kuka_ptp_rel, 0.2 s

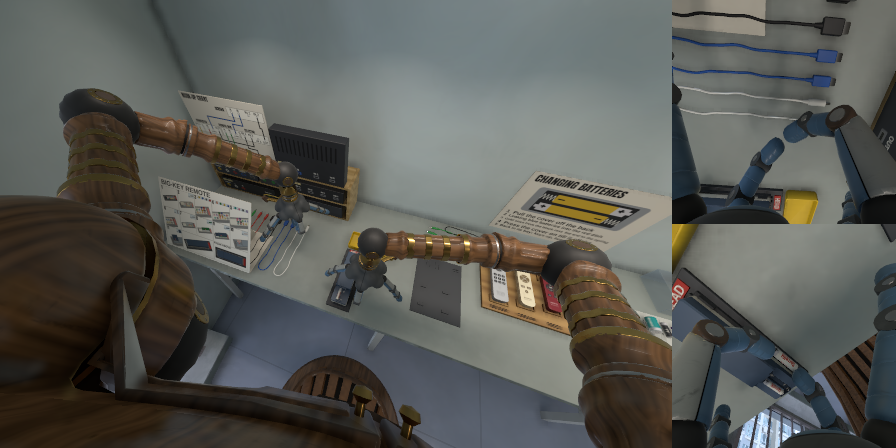R joints 22 70 -109 119 63 -83 -78, 443 50 66, 0 1 -100, -100 0 0, 36, tips 0 -28 162, 132 0 168, 0 28 163, -132 0 168. L joints 57 99 -127 108 87 -52 -81, 594 382 78, -1 0 -100, 64 77 -1, 7, tips 0 13 163, 146 0 158, 0 -13 163, -146 0 158. Torso joints 399. Base. Head 20 52. Camera 108 28 837, 58 21 -79, 34 -94 0

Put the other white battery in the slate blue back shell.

R: PTP_REL {A1 -4.39, A2 -0.91, A3 0.62, A4 -0.85, A5 0.13, A6 -1.14, A7 2.99}
R: GRIP(32.4)
L: GRIP(6.9)
